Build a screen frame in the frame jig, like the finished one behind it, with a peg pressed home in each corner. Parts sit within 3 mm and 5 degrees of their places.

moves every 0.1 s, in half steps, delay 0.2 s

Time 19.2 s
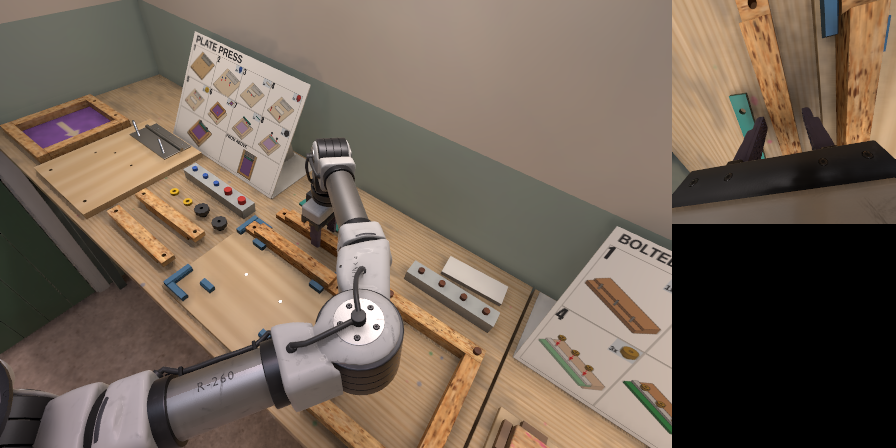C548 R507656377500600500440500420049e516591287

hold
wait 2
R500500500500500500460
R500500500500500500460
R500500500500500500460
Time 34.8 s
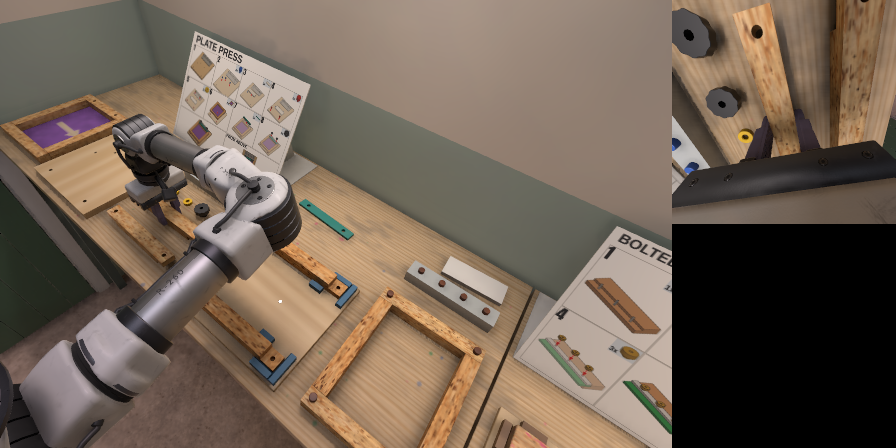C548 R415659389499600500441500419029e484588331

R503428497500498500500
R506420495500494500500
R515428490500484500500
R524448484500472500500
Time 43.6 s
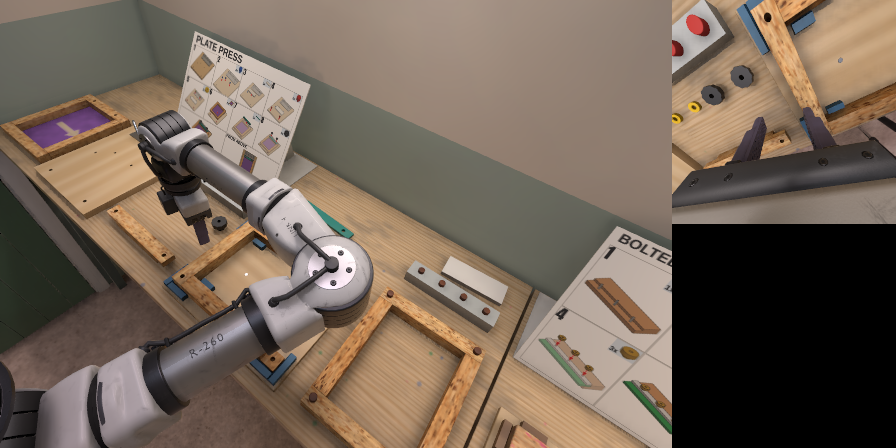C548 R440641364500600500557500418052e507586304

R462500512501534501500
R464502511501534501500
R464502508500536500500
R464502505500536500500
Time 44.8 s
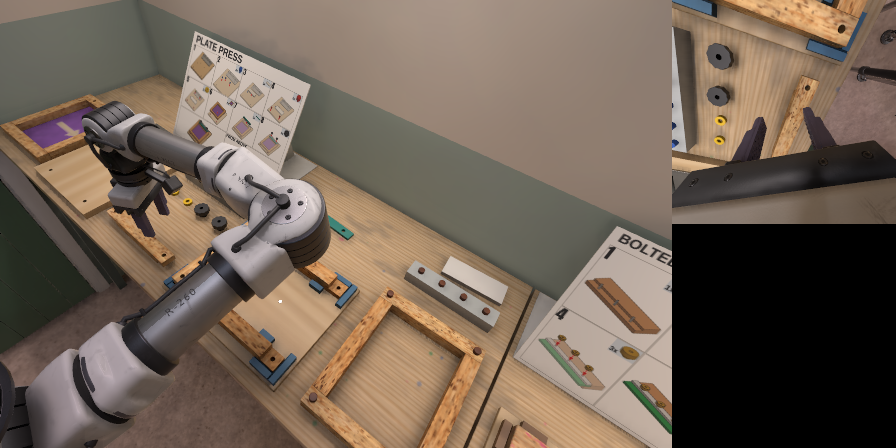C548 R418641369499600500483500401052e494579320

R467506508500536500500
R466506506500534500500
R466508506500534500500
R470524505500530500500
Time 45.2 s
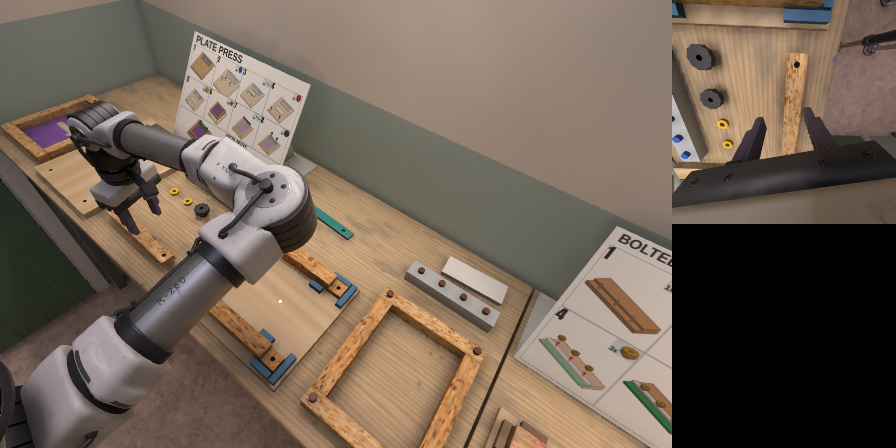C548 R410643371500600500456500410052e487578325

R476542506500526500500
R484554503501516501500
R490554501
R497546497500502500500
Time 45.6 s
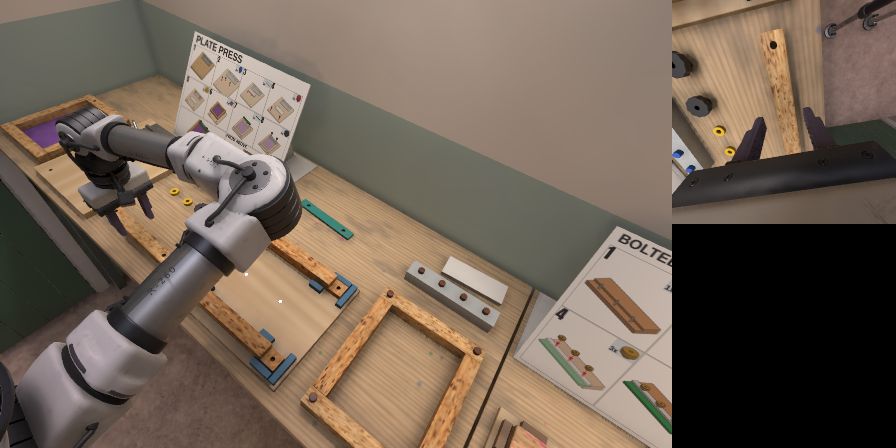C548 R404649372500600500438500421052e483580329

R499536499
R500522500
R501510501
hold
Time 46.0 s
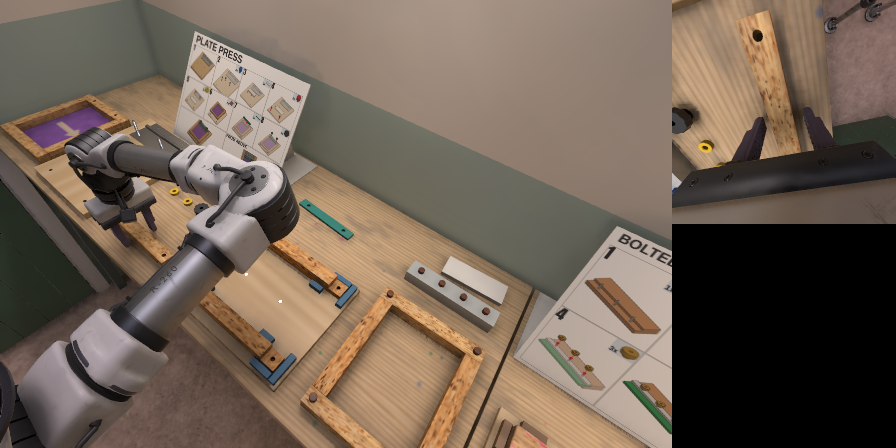C548 R404657372500600500437500422052e483583331

hold
hold
R500500500500500500460
R500500500500500500460
R500500500500500500460
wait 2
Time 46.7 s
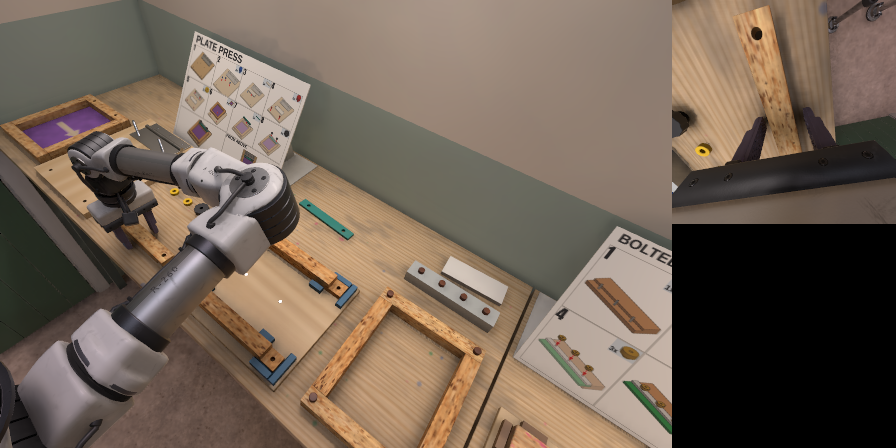C548 R404659372500600500437500422052e483583331

R500500500500500500460
hold
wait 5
R499480499
R499456499
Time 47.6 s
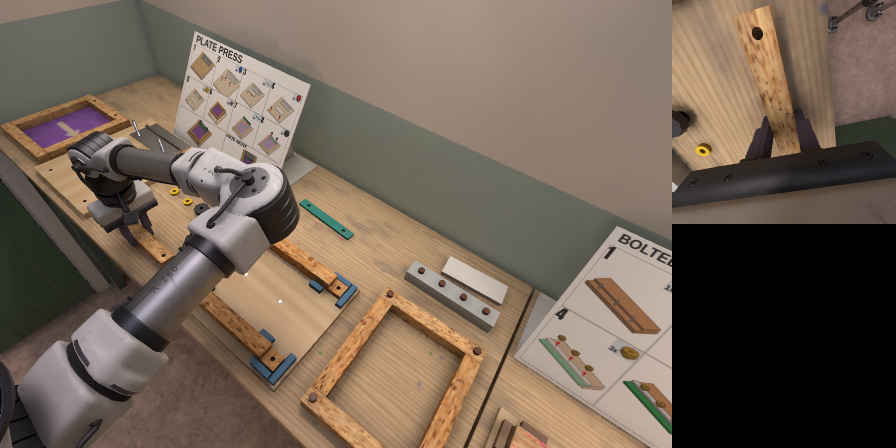C548 R404658372500600500437500422029e483583331

R501434499500498500500
R507424496500496500500
R529424488500490500500
R554434476500482500500e545480454
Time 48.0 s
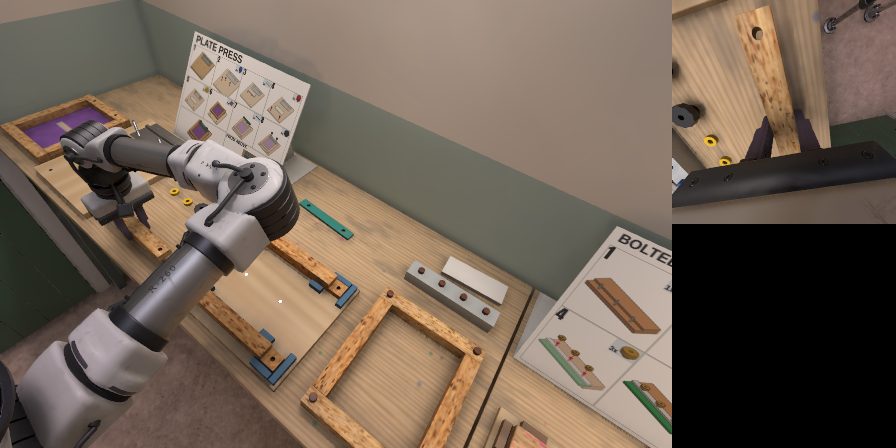C548 R404649372499600500438500422029e484578329

R571458469500474500500
R574480466500468500500
R571494469499466499500
R567498473499466499500
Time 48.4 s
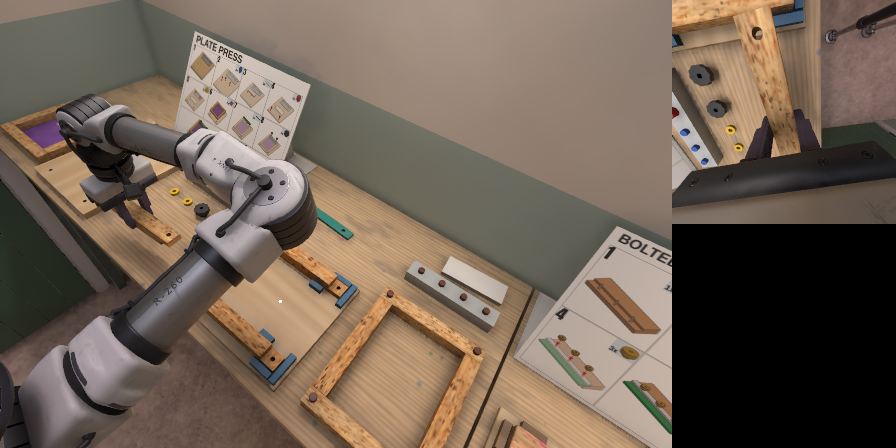C548 R415638367499600501450500414029e495576318

R564500475499466499500
R561500475500466500500
R558500475500464500500
R555500475500464500500
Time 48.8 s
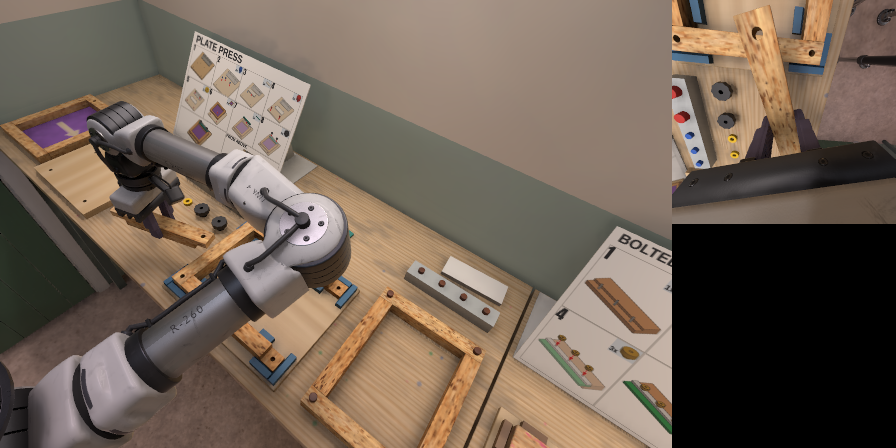C548 R429637361500600501472500404029e504578307

R554500476500466500500
R554500476499466499500
R551500476499466499500
R549500477500466500500
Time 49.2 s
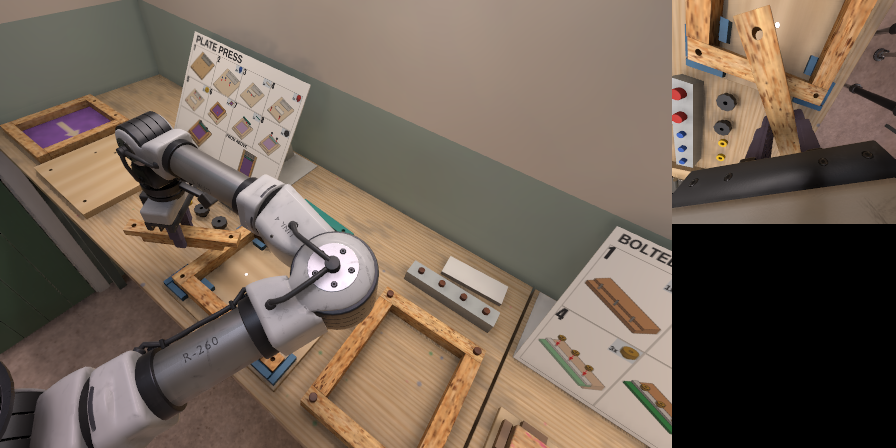C548 R440637356499600501497501400029e511582296

R549500477500466500500
R552498475500464500500
R554498476499464499500
R555498478499466499500
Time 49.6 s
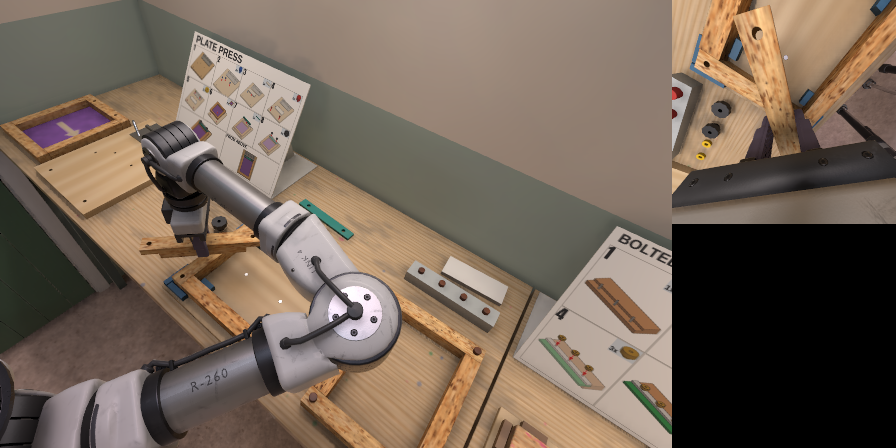C548 R449637352499600500519501402029e514585288

R555500475499466499500
R557500474500466500500
R561500470500464500500
R566498468500464500500
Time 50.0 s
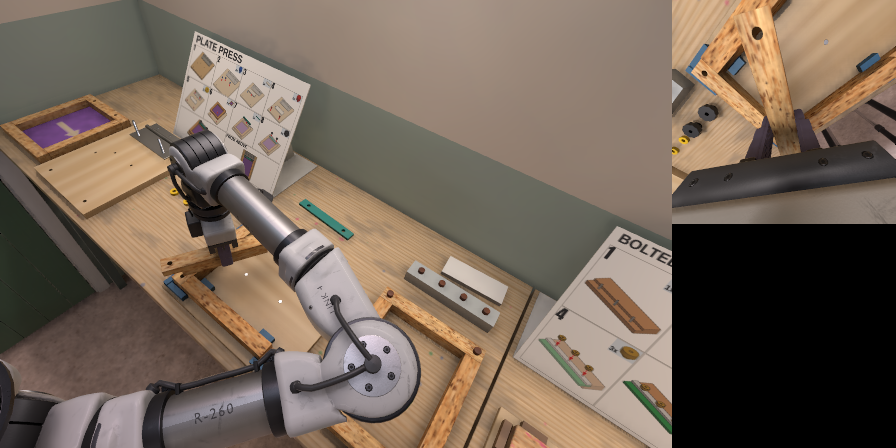C548 R462637346500600500546500411029e519590274

R572498463500466500500e504504427
R578498458499468499500e501488416
R578500455499472499500
R575502458500478500500
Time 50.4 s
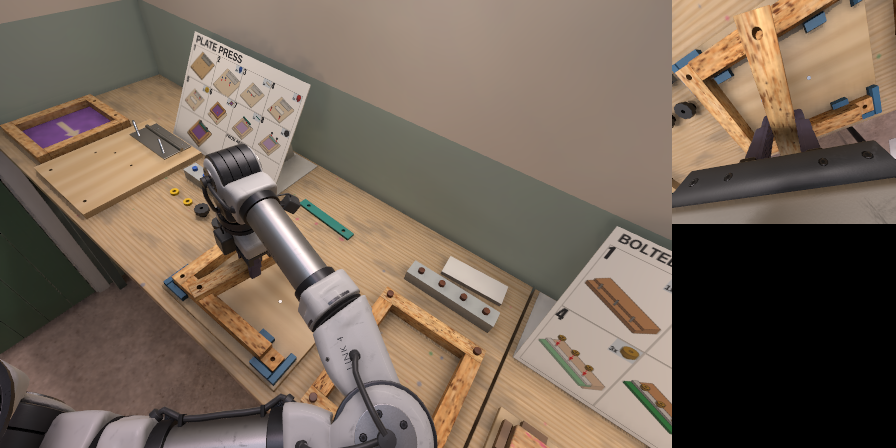C548 R476637339499600500566500425029e520591258

R569504460500484500500
R560508460500490500500
R552512462499494499500
R546518467499496499500
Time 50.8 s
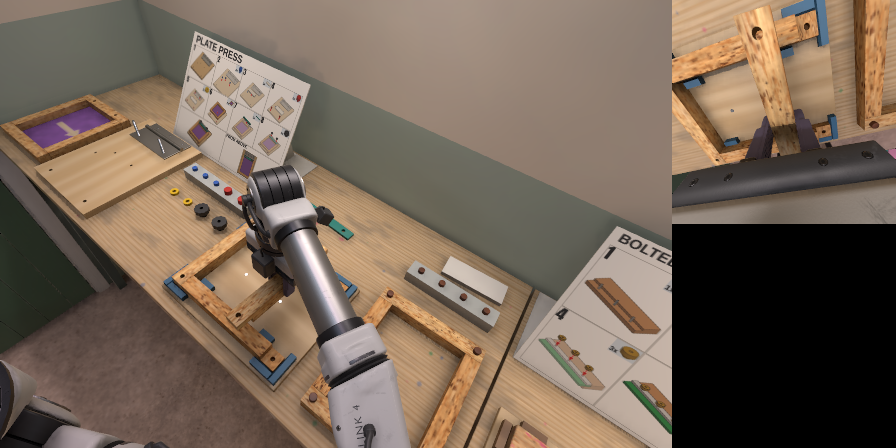C548 R489637331499600500576501435029e519594247

R538520477
R531518483
R518510490
hold
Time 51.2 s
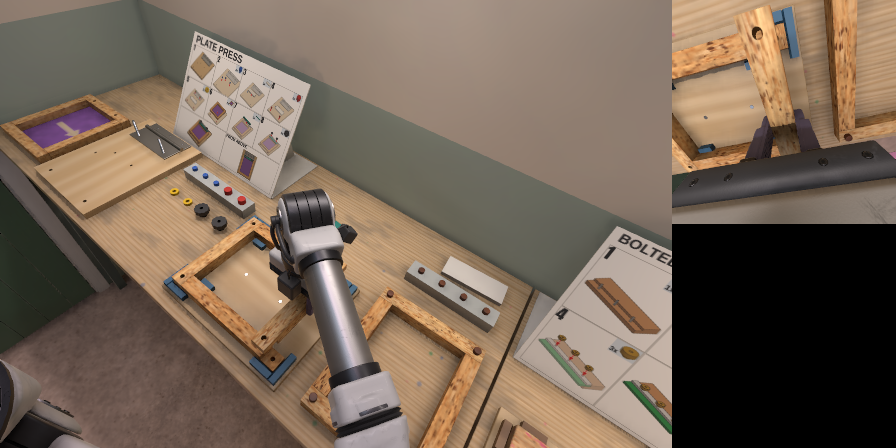C548 R500641324500600499578500438029e517598236

hold
hold
hold
R499508501501498499500
R497518503
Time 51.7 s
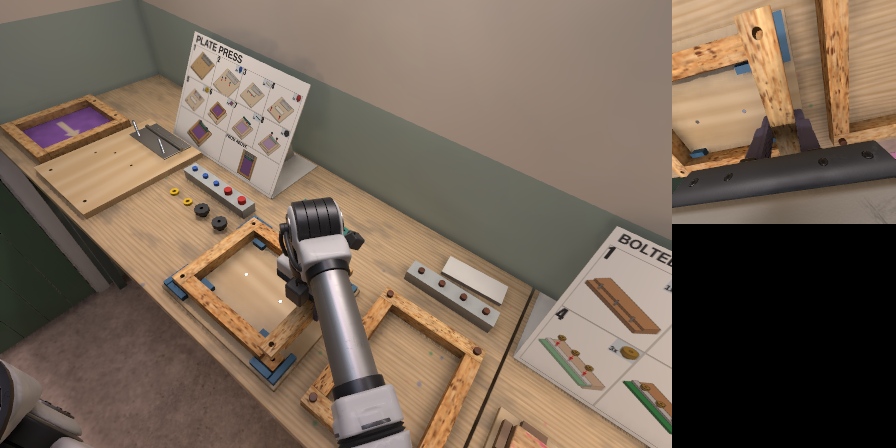C548 R501642323500600499578500438029e517598235

R497528503501498501500
R500530503
R501528501
R500522500
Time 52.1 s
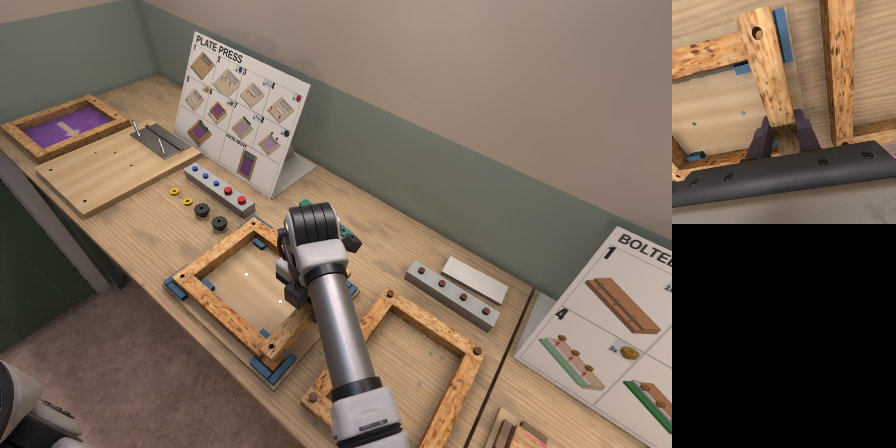C548 R501646323500600500579500439029e517601235

R500516500
R501512501
hold
R499504501
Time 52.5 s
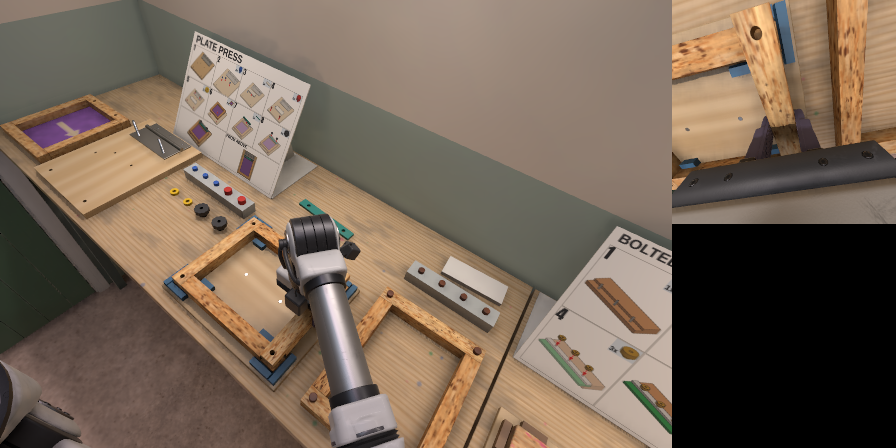C548 R501650323500600501579501439030e517602234

hold
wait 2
R499498499500500500500
R497494500
R499492499
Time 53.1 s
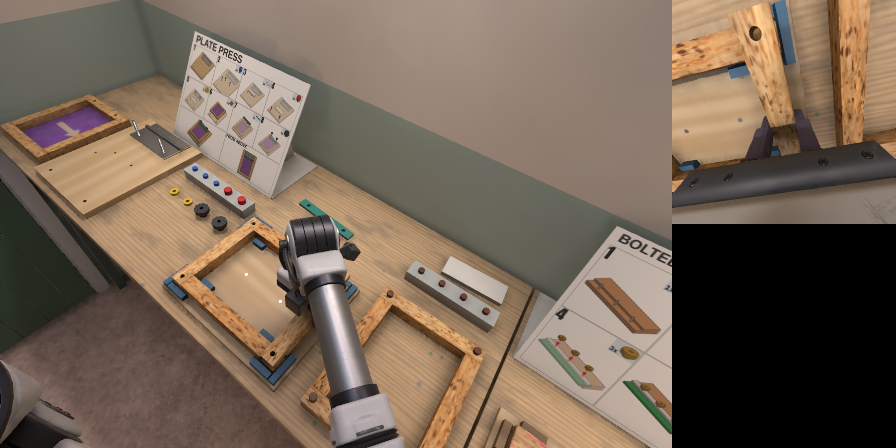C548 R501651324500600501579501439029e517603234

R500494497
R503498497499500501500
R501500499497500503500
R500504500496500504500
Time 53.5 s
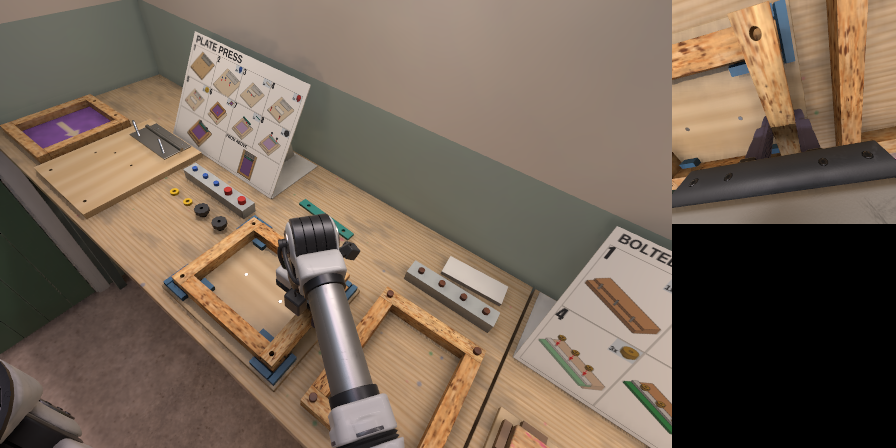C548 R501650323500600501579501439029e517602234

R500504500493500504500
R500504500491500505500
R500502500491500505500
R501502499494500505500
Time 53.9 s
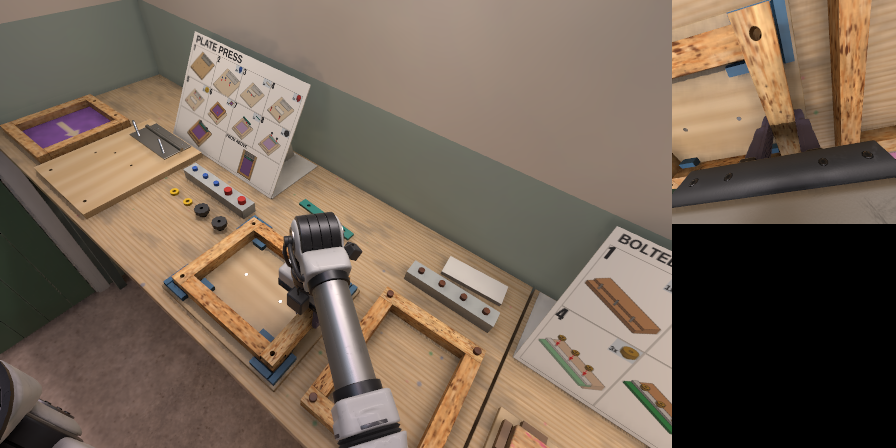C548 R501650323497600496579500439029e518602237

R500500497496500504500
R499500499e500488503
hold
Re499484499
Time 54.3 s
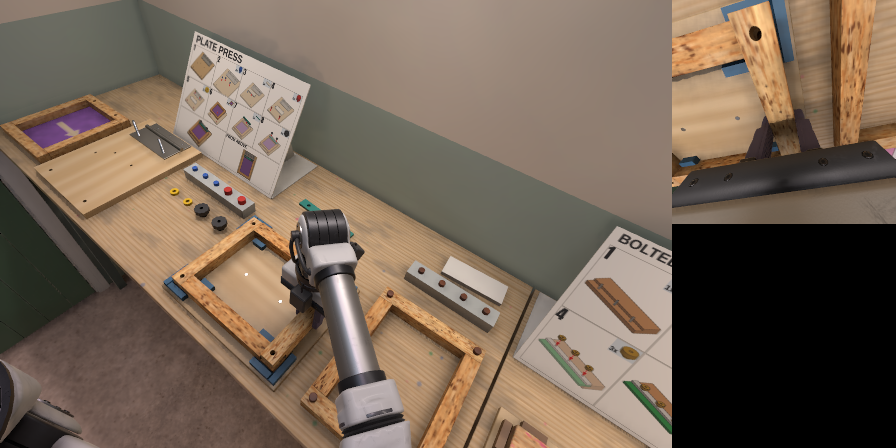C548 R501651323494600493579500439029e518601238

hold
hold
hold
hold
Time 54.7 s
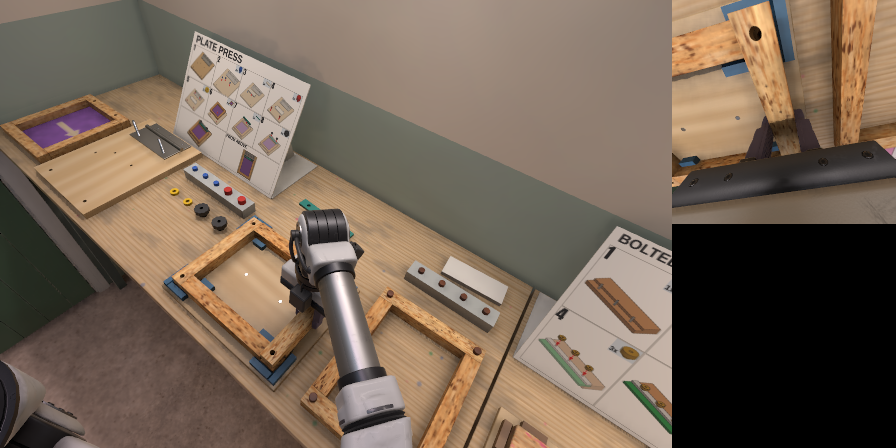C548 R501651323494600493579500439029e518599238

R500502500
R500504500
R499506499
R499506499
R500506500
R500506500
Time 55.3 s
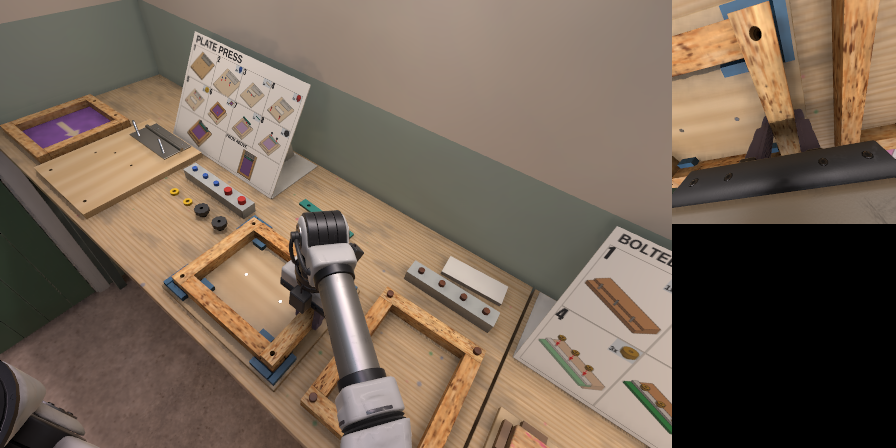C548 R501652323494600493579500439029e518599238

R499506501
R499506501
R500508500
R500508500
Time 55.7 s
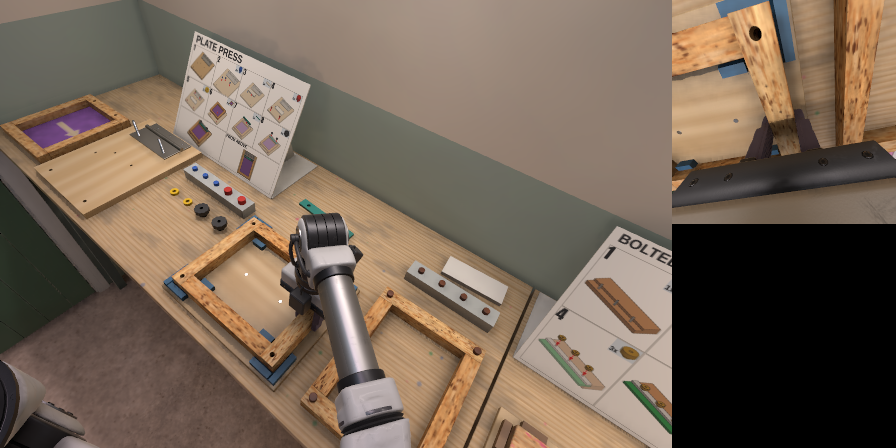C548 R501653323494600493579500439029e518600238

R501506501
R501506501
R501508501
R500508500
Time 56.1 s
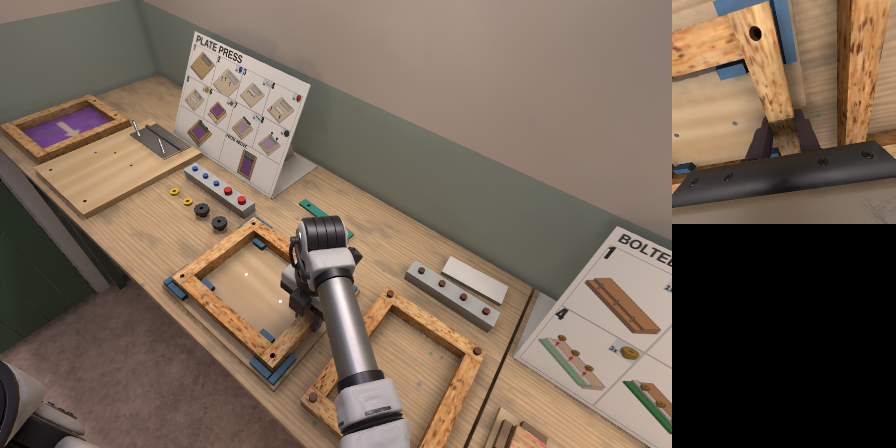C548 R501655323494600493579500439029e518601238

R500506500
R499506501
hold
hold
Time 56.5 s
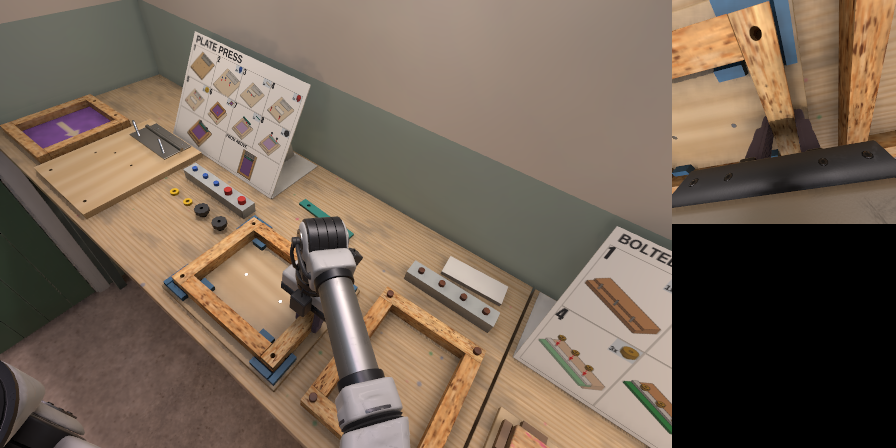C548 R501656323494599492579500439029e518601239

hold
hold
hold
R500500500500500500500
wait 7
R500500500500500500521
hold
hold
hold
hold
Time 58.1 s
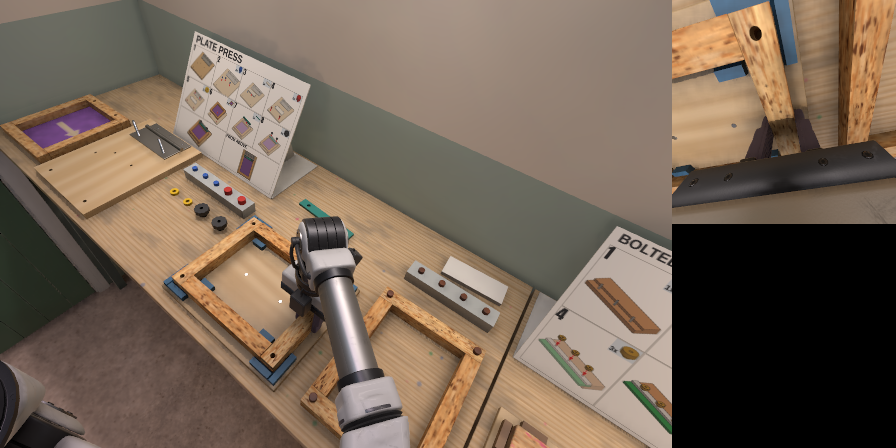C548 R501656323494599492579500439039e518601239

hold
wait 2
R501482501
R503462503501502499503
R511444509503506497500
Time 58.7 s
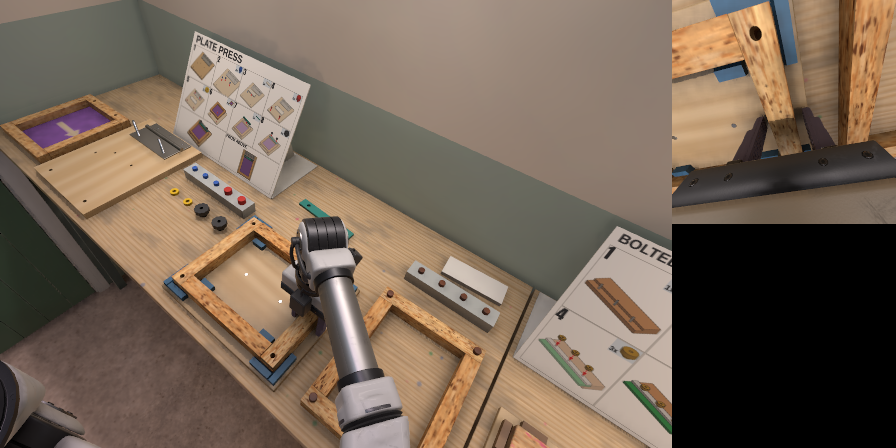C548 R501655323494599492579500439050e518600239

R522438513504510496496
R536444519507518493500
R544458522509526492491
R545472524507532493500
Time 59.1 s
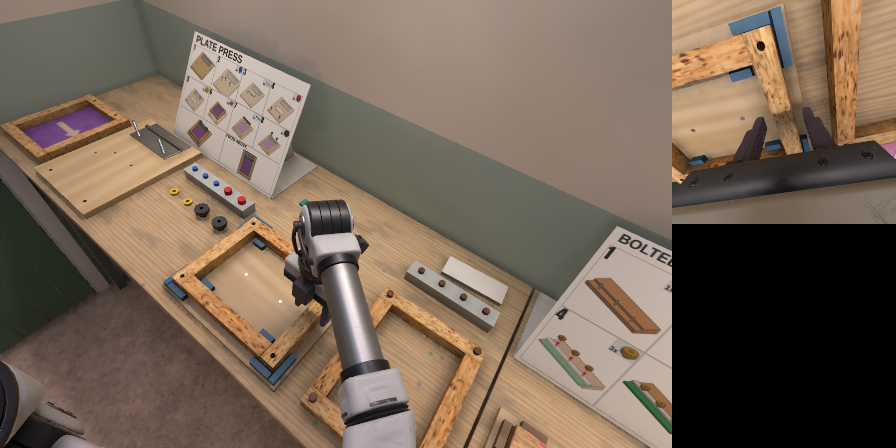C548 R504644325496600495576500435053e518594239

R541480525504534496489
R541488525501534499500
R541492522501534499500
R537494518500536500500
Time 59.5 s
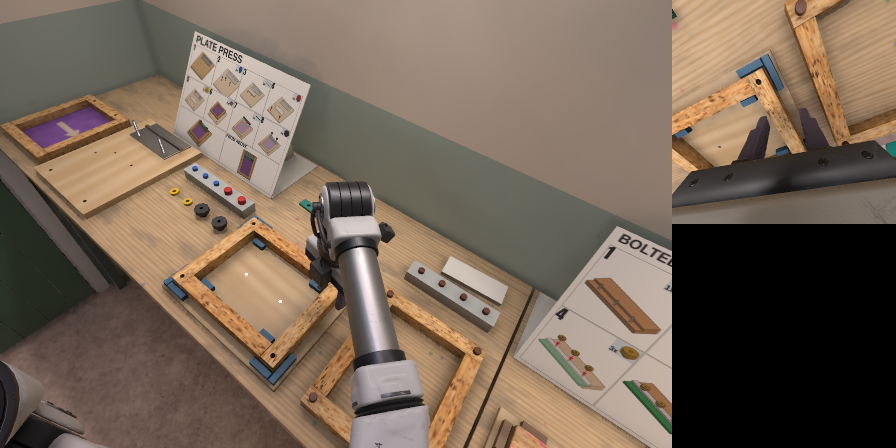C548 R513638330499600500559500419042e518591241

R533494516500536500500
R530494513500534500500
R530494513501534499497
R529494512501534499500
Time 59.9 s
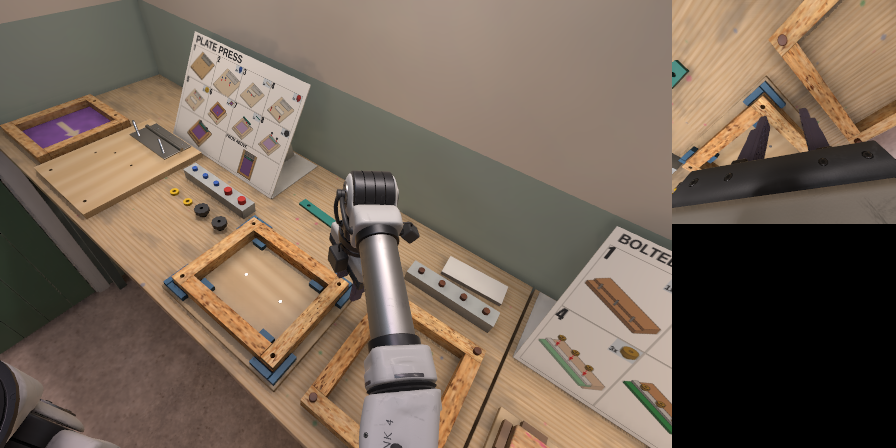C548 R521637334498600500537500407042e518589245

R529496514499534499496
R527498516499534499506
R529498517500534500500
R530498516500534500500
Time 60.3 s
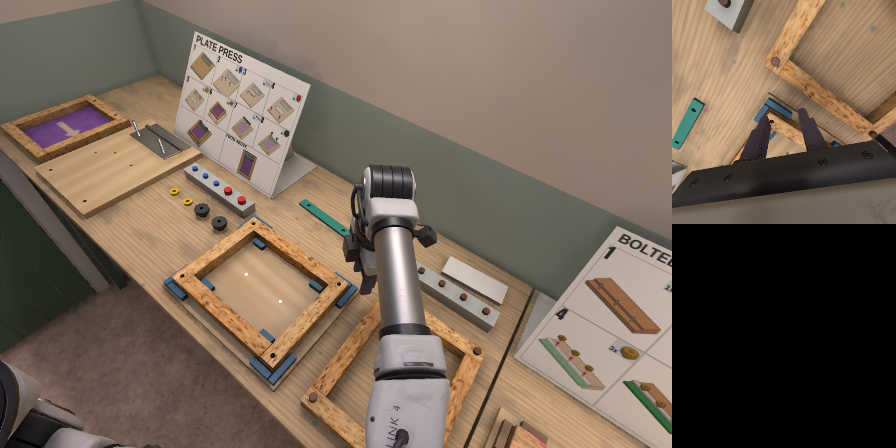C548 R527636337499600500513500401038e518588248

R533498516500536500500
R533498516500534500500
R534498518500534500497
R537498521501534499500
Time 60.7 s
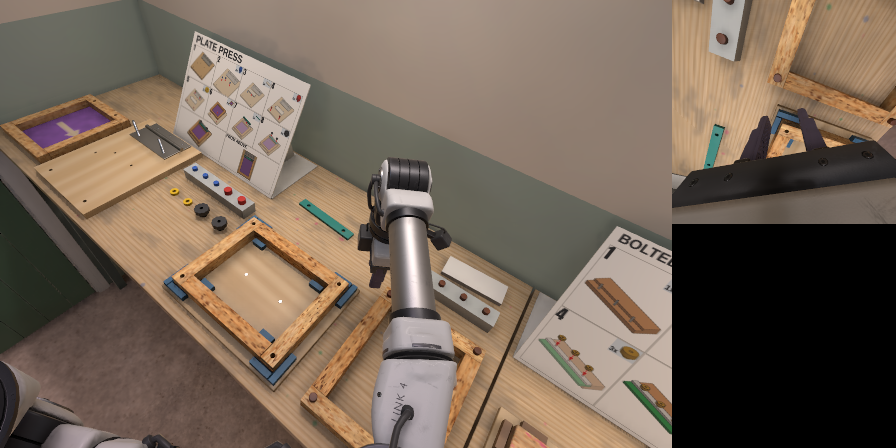C548 R532636340499600500491500400038e519587251

R540498524501534499500
R543498524499534499500
R545498524499532499497
R548500524500530500507
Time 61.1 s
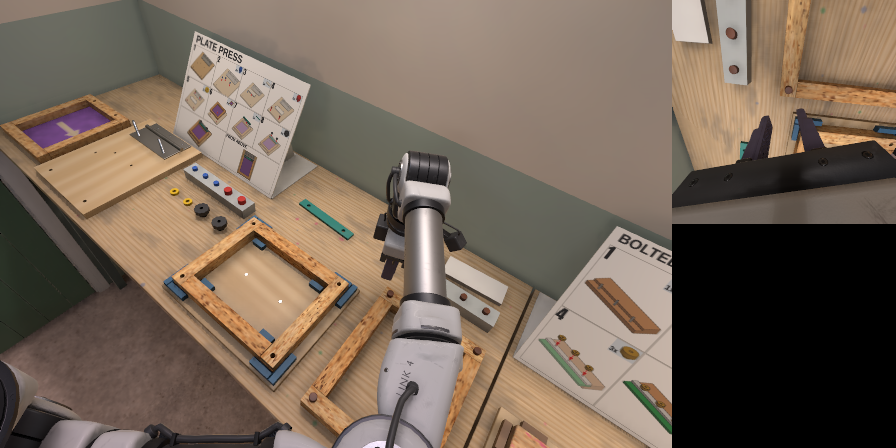C548 R541635344499600501464500407035e519586258

R551502527501526499500
R551504527501522499500
R549506526500518500500
R541508519500514500500
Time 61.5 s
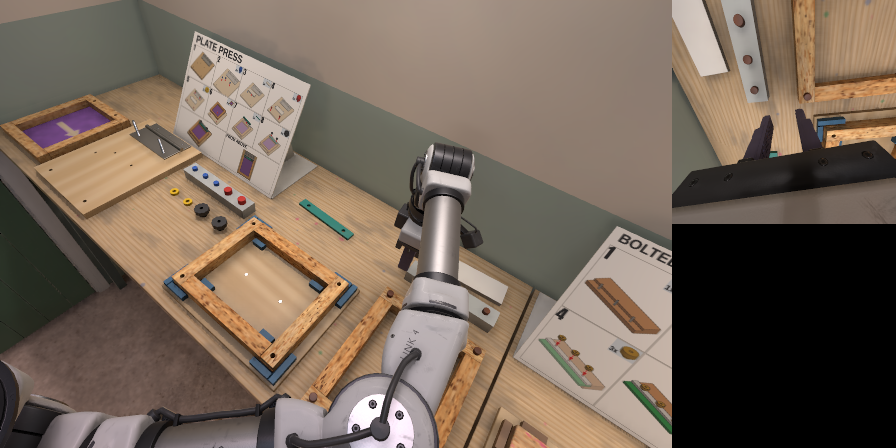C548 R551635350499600500446500416032e519586267

R530506516500508497503
R518504508500504497500
R507500505500502500495
R501500501500500500500
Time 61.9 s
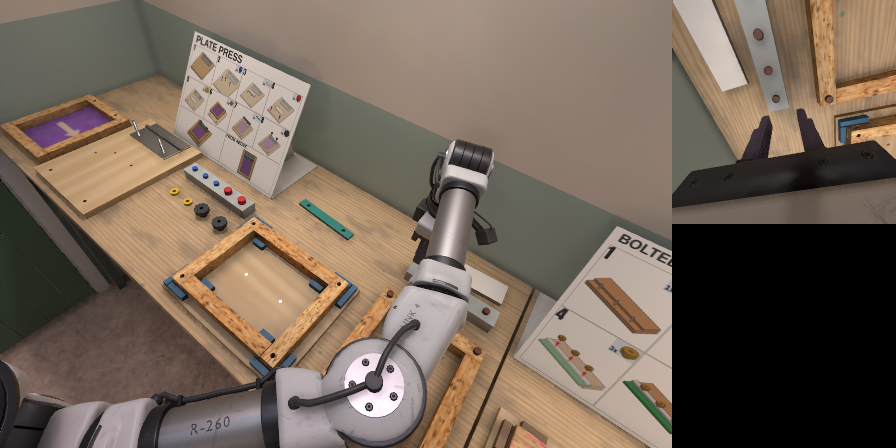C548 R559636353499600500439500421035e518587273

hold
R500500500501500499505
R500500500500500500500
hold
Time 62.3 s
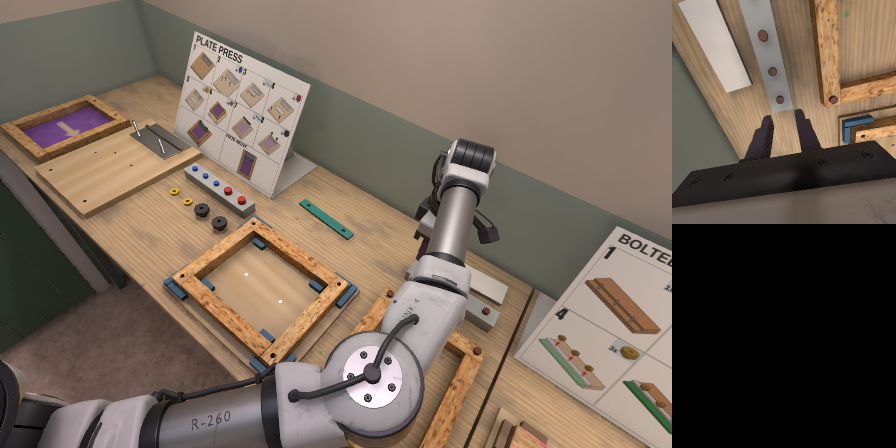C548 R559636354499600500439500421030e518587273

hold
hold
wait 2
R504512499
R509524498
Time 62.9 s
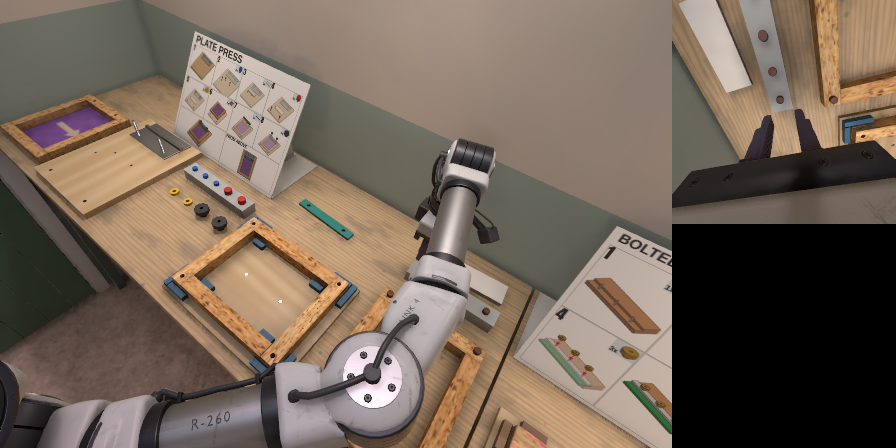C548 R559636354499600500439500421030e518588274

R510536499
R508538500
R507542499
R504540496
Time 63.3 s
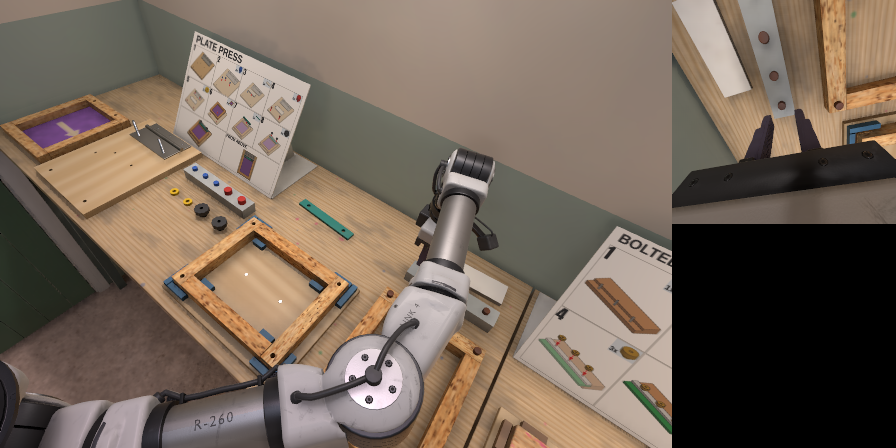C548 R561642354499600500439500421030e518590274

R501536499
R500530503
R500526503
R501520501
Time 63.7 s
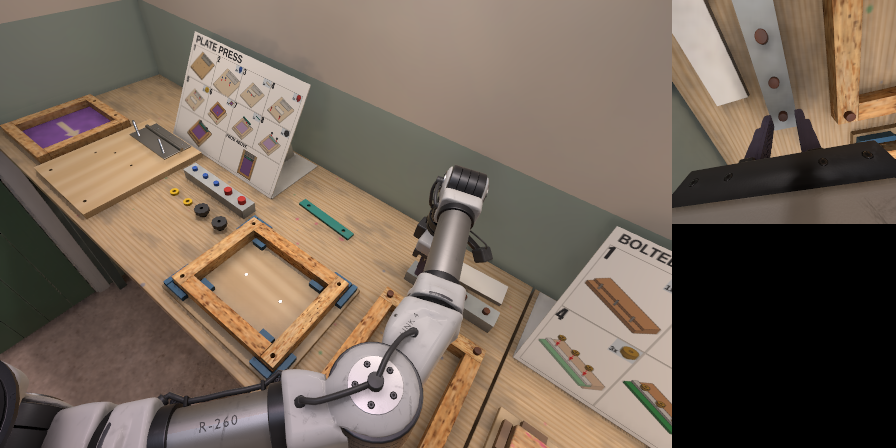C548 R562650353499600500439500421030e519594273

R501512499
hold
R500504497
hold
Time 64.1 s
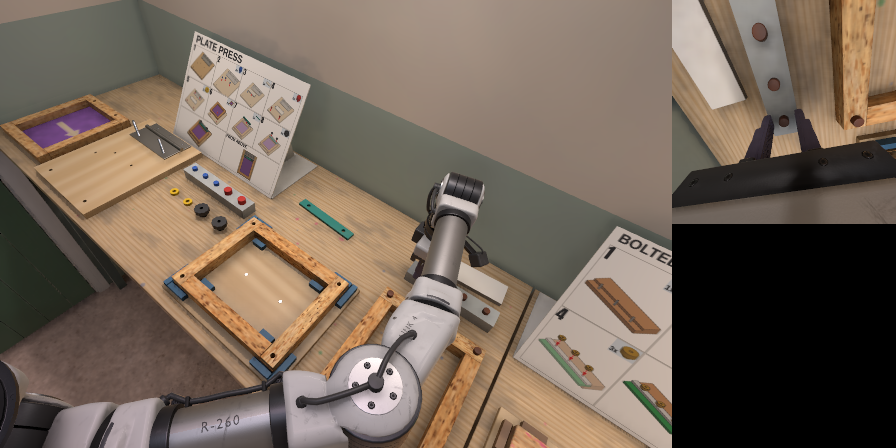C548 R562653354499600500439500421030e519596274

hold
R500502500
R500500500500500500470
R500498500
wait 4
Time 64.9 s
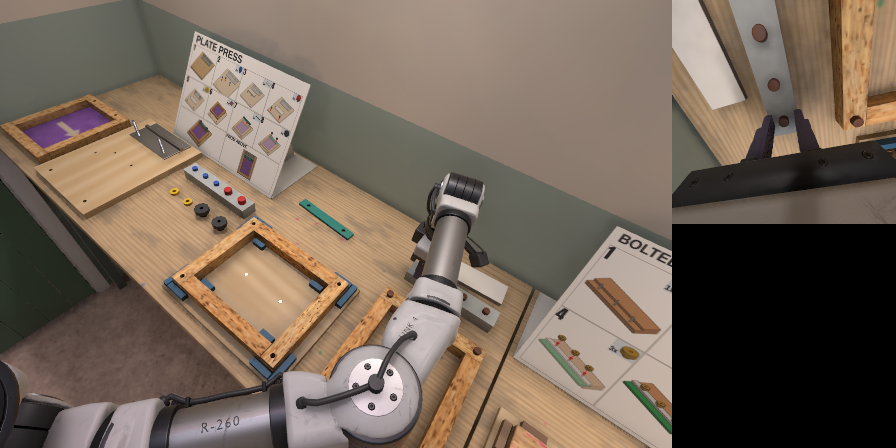C548 R562653353500600501439500421014e519595273

hold
hold
R500480500
R499456499
R492436497
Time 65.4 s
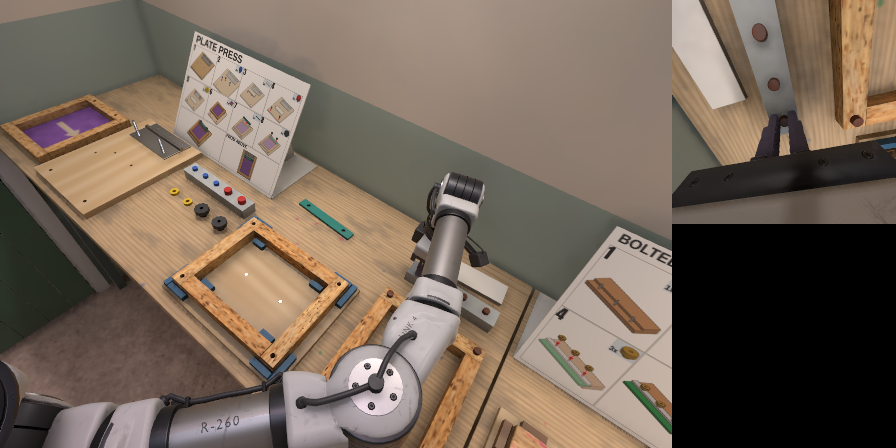C548 R562651354499600500439500421013e519595273

R482434492
R461446481
R444462467
R432478456
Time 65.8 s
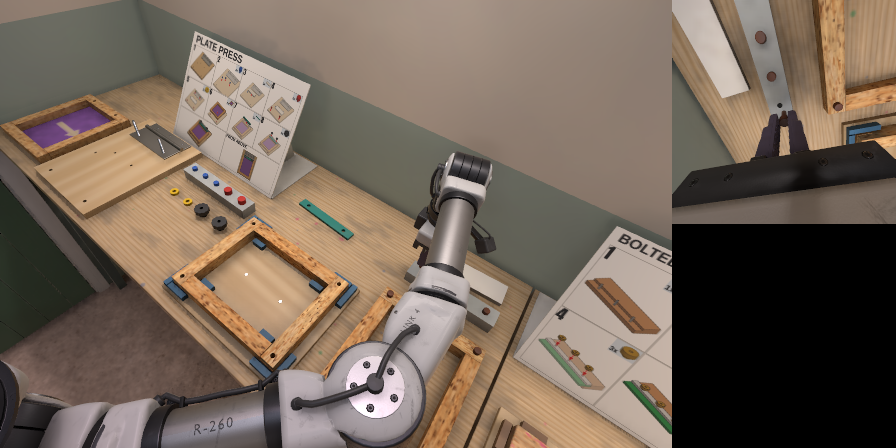C548 R559640352500600501439501421013e519590272

R426488453
R425496455
R423500456
R424502450
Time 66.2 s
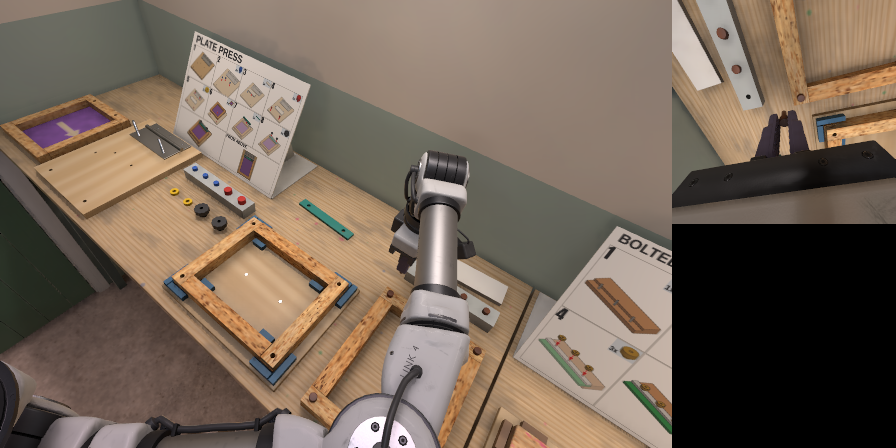C548 R543636343500600501439501421013e519585255

R422502446
R424500445
R425500446
R428502449
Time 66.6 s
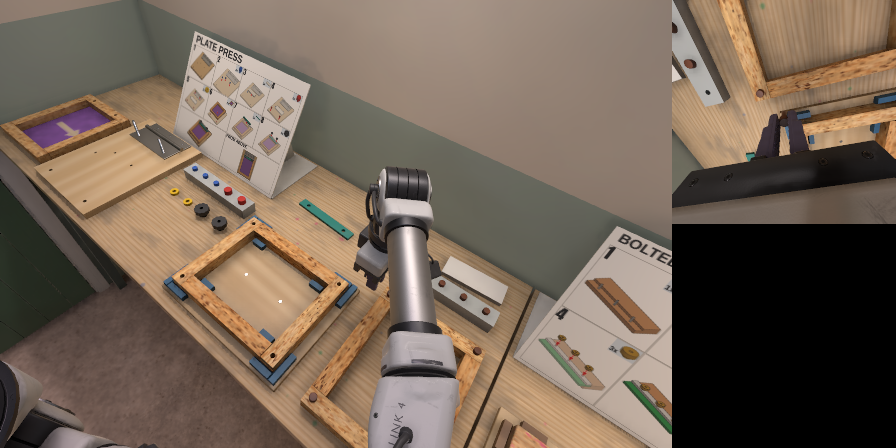C548 R527636332500600501439501421013e517584242

R428504452
R425504452e486504454
R424504450
R426502450
